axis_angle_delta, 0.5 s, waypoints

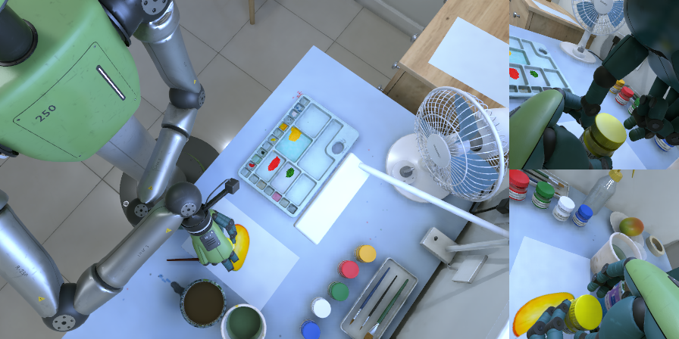R 444 -35 131, 0 -1 -100, 94 -34 0, 52, tips 15 13 124, 24 80 126, 6 80 125, -10 41 66, -21 39 60. L 439 -34 93, 90 -16 -40, -20 -98 -7, 38, tips 15 -19 124, 24 -72 125, 6 -73 125, -10 -43 56, -22 -42 51. Camera 532 -7 1066, -16 18 -97, 77 64 -1

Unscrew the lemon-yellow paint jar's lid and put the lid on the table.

right position: 0.0 0.0 -0.7; rotation: 0.62 -0.59 0.52 0.1; gripper: 4.3; thumb: 0.0 0.5 0.0; index: 0.0 -0.5 0.0; middle: 0.0 -0.5 0.0; ring: 0.0 0.0 0.0; little: -0.1 0.0 0.0
left rotation: 0.80 -0.59 0.02 0.2; gripper: 2.3; thumb: 0.3 -3.4 -1.1; index: -0.2 1.7 -0.5; middle: -0.1 1.7 -0.6; ring: 0.0 0.1 0.0; little: 0.1 0.1 0.1
